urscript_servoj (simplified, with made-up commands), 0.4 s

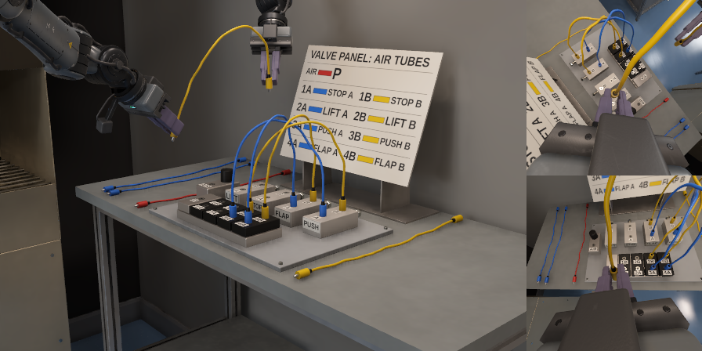R joints -12 52 -85 125 32 -22 3, 123 -43 232, 43 62 -66, 82 -58 0, 13. L joints 40 66 -73 126 -50 -10 43, 303 157 309, 0 -54 -84, -100 0 0, 13. Torso joints 745. Base. Camera 460 -1340 472, -11 96 -25, 99 11 -1
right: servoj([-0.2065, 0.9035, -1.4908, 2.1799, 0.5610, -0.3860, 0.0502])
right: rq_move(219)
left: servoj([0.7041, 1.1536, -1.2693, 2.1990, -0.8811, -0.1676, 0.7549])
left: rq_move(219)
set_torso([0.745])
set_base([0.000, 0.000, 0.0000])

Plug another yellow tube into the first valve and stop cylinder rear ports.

right: servoj([-0.2113, 0.8870, -1.4877, 2.1251, 0.5704, -0.3153, 0.0727])
right: rq_move(254)
left: servoj([0.6416, 1.1883, -1.2770, 2.2060, -0.7837, -0.2083, 0.7614])
left: rq_move(255)
